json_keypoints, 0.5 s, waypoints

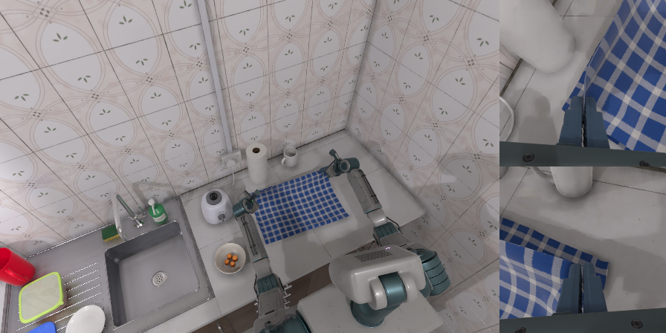R 766 -405 957, 62 24 -74, 36 -93 0, 2. L 784 5 952, 57 -51 -64, -82 -33 -47, 2. Camera -10 277 2236, 60 -20 -77, -41 -91 -8
{"right": {"points": [691.2, -433.4, 1046.2, 762.0, -394.2, 956.8, 770.0, -415.0, 956.9]}, "left": {"points": [715.6, 66.8, 1029.1, 775.2, 1.5, 947.3, 793.2, 8.8, 957.5]}}

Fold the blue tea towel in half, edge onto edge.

{"right": {"points": [720.6, -438.1, 1005.1, 781.4, -397.2, 909.5, 790.8, -416.8, 909.5]}, "left": {"points": [737.3, 54.9, 991.8, 802.1, 2.0, 905.1, 818.0, 9.2, 914.9]}}
